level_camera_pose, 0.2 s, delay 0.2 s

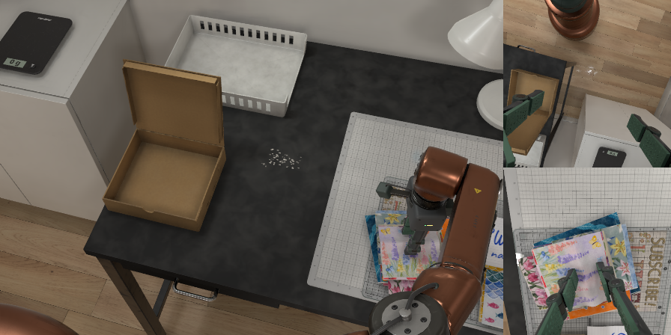R 289 1122 545, 0 100 0, 3 0 100, 37. L -556 743 638, 0 100 0, -96 0 28, 138. Camera 1926, -4 83 55, 100 5 0
R572781386500600500503500600037 L361686410500600500404500528138

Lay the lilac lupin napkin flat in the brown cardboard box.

R572781389500600500503500600018
